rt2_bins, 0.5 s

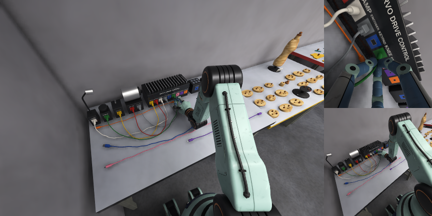R 608 -153 48, 98 4 -19, 14 -83 54, 2, tips 0 -11 149, 7 4 147, -8 3 148. Base. Camera 46 181 681, 62 -24 -75, -37 -93 0

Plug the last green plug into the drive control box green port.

0 132 128 128 128 128 128 255 128 127 126 128 128 128 123 136 130 128 128 128
